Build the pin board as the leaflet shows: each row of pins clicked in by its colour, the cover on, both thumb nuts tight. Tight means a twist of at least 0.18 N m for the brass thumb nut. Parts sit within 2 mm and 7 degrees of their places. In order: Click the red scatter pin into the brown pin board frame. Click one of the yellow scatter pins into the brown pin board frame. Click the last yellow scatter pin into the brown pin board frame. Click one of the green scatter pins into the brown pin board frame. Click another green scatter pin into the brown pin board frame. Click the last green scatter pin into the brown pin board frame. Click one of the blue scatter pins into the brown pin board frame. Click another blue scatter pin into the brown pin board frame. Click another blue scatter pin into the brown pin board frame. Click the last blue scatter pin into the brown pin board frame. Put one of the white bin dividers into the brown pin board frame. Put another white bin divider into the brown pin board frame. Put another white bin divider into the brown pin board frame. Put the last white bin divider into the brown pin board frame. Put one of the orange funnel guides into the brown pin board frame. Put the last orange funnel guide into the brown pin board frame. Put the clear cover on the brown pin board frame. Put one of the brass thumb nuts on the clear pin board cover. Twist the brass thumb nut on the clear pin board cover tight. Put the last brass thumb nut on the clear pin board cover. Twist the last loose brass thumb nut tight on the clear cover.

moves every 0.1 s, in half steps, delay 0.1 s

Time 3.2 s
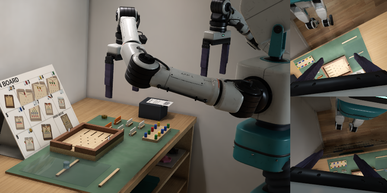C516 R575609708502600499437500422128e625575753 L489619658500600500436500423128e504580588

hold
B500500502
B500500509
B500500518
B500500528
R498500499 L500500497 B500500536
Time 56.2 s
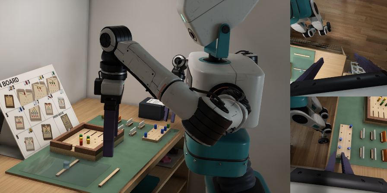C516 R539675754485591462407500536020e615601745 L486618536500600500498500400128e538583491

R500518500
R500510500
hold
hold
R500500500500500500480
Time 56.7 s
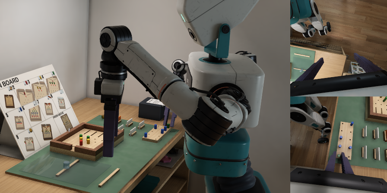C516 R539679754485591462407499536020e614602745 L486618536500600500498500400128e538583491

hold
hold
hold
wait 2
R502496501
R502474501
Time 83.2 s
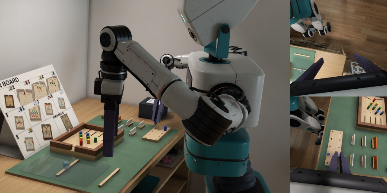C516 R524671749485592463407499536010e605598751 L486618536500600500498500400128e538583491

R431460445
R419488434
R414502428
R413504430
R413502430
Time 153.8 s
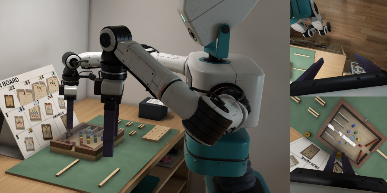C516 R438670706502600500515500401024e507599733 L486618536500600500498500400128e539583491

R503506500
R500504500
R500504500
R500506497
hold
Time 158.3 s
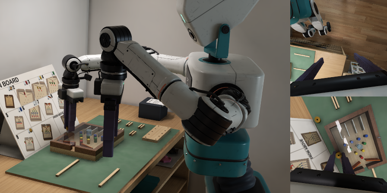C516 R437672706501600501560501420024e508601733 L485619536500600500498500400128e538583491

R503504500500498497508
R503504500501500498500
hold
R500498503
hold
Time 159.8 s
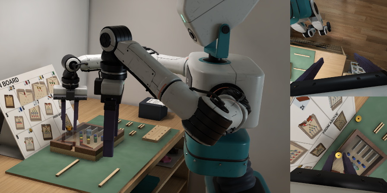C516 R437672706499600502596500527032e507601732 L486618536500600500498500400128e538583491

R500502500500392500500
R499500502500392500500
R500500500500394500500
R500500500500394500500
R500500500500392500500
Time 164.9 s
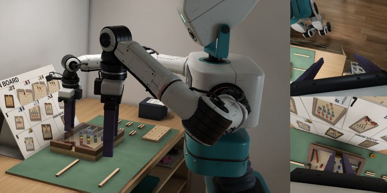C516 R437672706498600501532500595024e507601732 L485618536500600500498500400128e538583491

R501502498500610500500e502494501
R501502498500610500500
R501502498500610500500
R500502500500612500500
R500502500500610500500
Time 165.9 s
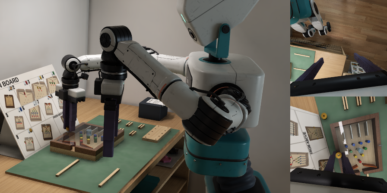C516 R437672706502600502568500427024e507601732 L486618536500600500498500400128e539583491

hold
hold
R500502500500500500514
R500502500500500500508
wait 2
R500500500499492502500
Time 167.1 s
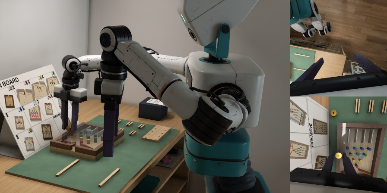C516 R437672706501600502593500464032e507602732 L486618536500600500498500400128e539583491

R500500500500390500500
R498498499502390501500
R498500499500390500500
R500500500500390500500
R500500500499390502500
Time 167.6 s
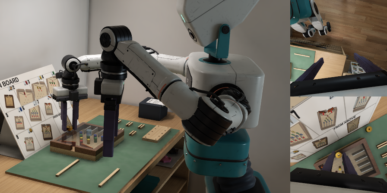C516 R437672706499600502578500562032e507601732 L486618536499600500498500400128e538583491

R500500500499388502500
R499500502500390500500
R499500502500390500500
R500500500500390500500
R502500501502390501500
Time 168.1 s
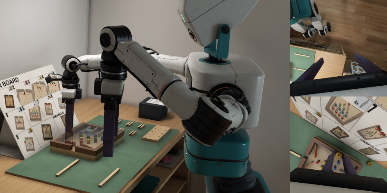C516 R436672706498600499486500599032e507601732 L486618536500600500498500400128e538583491

R502500501500390500500
R500500500500390500500
R498500499500390500500e498494499
R500500500500390500500
R500500500500390500500
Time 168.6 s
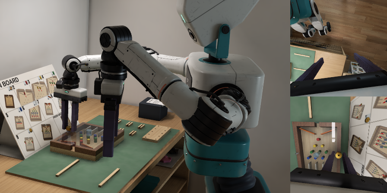C516 R437672705499600498407500538032e507601732 L486619536500600500498500400128e538583491

R500500500500390500500
R500500500500390500500
R500500500500390500500
R500500500500390500500
R500500500500390500500
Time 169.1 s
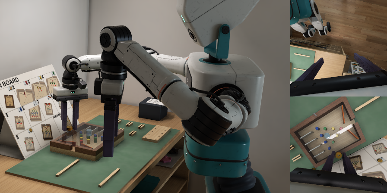C516 R437672705501600498421500439032e507601732 L486618536500600500498500400128e538583491

R500500500500390500500
R500500500502390501500
R500500500502396501500e500494500
R500500500500436500500
R500500500500478500500
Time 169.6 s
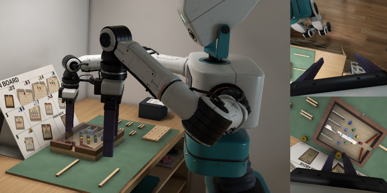C516 R437672706502600500511500401032e508601733 L486618536500600500498500400128e539583491

hold
R500500500500500500468
hold
hold
hold
hold
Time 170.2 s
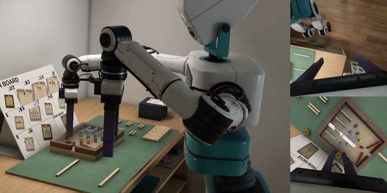C516 R437672706502600500521500402026e508601732 L486618536500600500498500400128e539582491

R500500500
R500500500500508500500
R500500500501546498500
R500500500500588500500
R500500500500608500500
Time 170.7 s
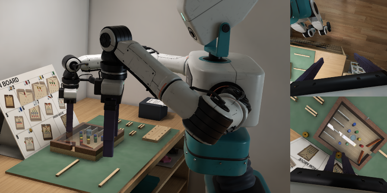C516 R437672706502600500506500400024e507601732 L486618536500600500498500400128e539582491

R500500500500610500500
R500500500500610500500
R500500500500610500500
R500500500500610500500e502496501
R500500500500610500500
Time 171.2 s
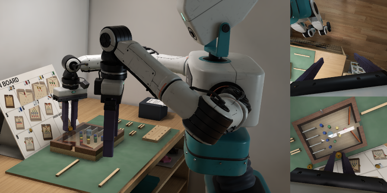C516 R437672705501600498418500443024e507601732 L486618536500600500498500400128e539582491

R500500500500610500500
R500500500500610500500
R500500500500612500500
R502500501500612500500
R502500501500610500500
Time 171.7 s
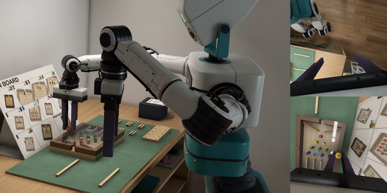C516 R437672705499600498410500543024e507601732 L486618536500600500498500400128e539583491

R502500501500610500500e503496502
R502500501500610500500
R502500501500610500500
R502500501500610500500
R502500501500612500500
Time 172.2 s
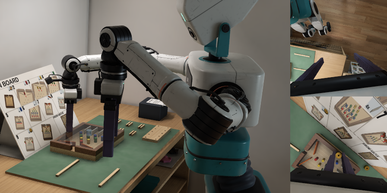C516 R436672706498600500491500600024e507601732 L485619536500600500498500400128e539583491

R503500500500612500500
R503500500500610500500
R503500500500610500500e497494500
R503500500498610499500
R503500500498610499500
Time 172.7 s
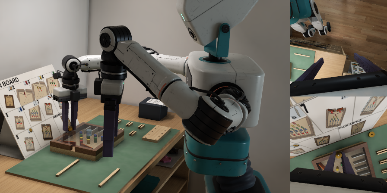C516 R437673706498600502582500557024e507601732 L485619536500600500498500400128e538583491

R503500500500610500500
R503500500500610500500
R502500501500610500500
R500500500498612499500
R500500500498604499500
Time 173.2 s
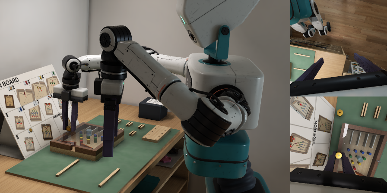C516 R437673706500600502591501459024e507601733 L485618536500600500498500400128e538584491

R501500498500564500500
R500500500500522500500
hold
hold
R500500500500500500515
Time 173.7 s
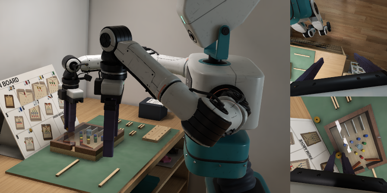C516 R437673706501600501560500420024e507602732 L486618536500600500498500400128e538584491

R500500500500500500508
hold
hold
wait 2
R500500500500474500500
R501500498500430500500
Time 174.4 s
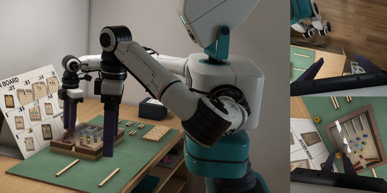C516 R437673706501600501560500420032e507602732 L486618536500600500498500400128e538584491

R501500498500400500500
R500500500500392500500
R499500502500390500500
R499500502500390500500
R500500500502390501500
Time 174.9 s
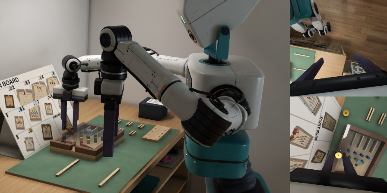C516 R437673706500600502600500494032e507602732 L486618536500600500498500400128e538584491

R500500500502390501500
R500500500500390500500
R500500500500390500500
R500500500500390500500
R500500500500390500500
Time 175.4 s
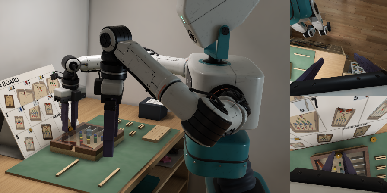C516 R437673706498600501556500583032e507602732 L486618536500600500498500400128e538584491

R500500500500388500500e502496501
R500500500500388500500
R500500500500390500500
R500500500500390500500
R500500500500390500500
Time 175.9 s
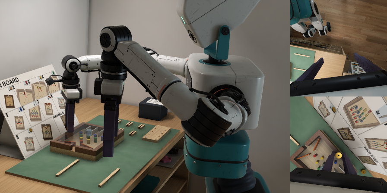C516 R437673705498600499456500590032e507602732 L486618536500600500498500400128e538584491

R500500500500390500500
R500500500500390500500
R500500500500390500500
R500500500500390500500
R500500500500390500500e502494501
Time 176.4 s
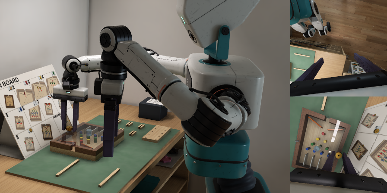C516 R437673705500600498400500507032e507602732 L486618536500600500498500400128e538584491

R500500500500390500500
R500498500500390500500
R500500500500390500500
R500502500500390500500
R500502500500390500500
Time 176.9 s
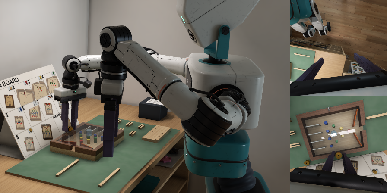C516 R437672705502600498443500418032e507602732 L486618536500600500498500400128e538584491

R500500500502390501500
R500500500502414501500
R500500500500458500500
hold
hold
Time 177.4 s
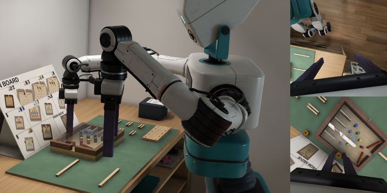C516 R438673706502600500520500402032e508602733 L486618536500600500498500400128e538584491

R500500500500500500468
hold
hold
hold
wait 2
R500500500500526500500
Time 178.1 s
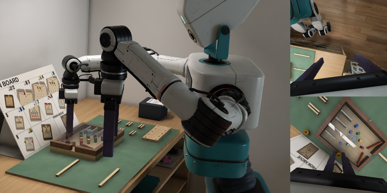C516 R437673706502600500521500402025e508602733 L486618536500600500498500400128e538584491

R500500500500570500500
R500500500500600500500
R500500500500608500500e500496500
R500500500500610500500
R500500500500610500500
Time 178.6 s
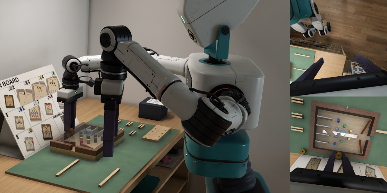C516 R437673705502600499457500410025e507602733 L486618536500600500498500400128e538583491

R499500502498610499500
R499500502498612499500
R500500503500612500500
R500500503500610500500
R500500503500610500500e497494500
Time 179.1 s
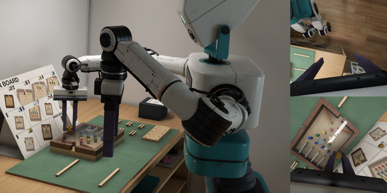C516 R437673705500600497400500492025e507602732 L486618536500600500498500400128e538583491

R500500503500610500500
R500500503501610498500
R500500503501612498500
R500500503500612500500
R502500501500610500500
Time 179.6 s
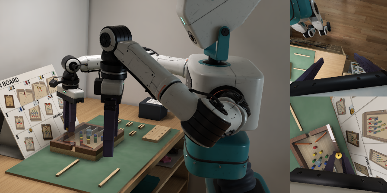C516 R436673705498600498443500582025e507602732 L486618536500600500498500400128e538584491

R502500501500610500500
R502500501500610500500
R502500501500610500500
R502500501500612500500
R502500501498612499500e502494501
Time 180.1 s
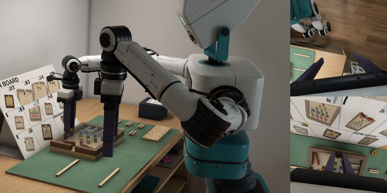C516 R437673706497600501542500591025e507602732 L485618536500600500498500400128e538584491

R502500501498610499500
R502500501500610500500
R502500501500610500500
R500500500500610500500
R500500500500610500500
